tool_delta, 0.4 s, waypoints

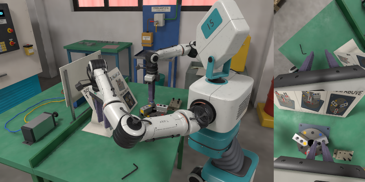R 79 559 1079, 0 100 0, 38 0 92, 22. L -158 498 741, 0 100 0, -63 0 78, 50. Base. Camera 697, -1 42 91, 100 2 0

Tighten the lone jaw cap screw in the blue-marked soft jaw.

R500500500500500397500 L500500500 B500500500
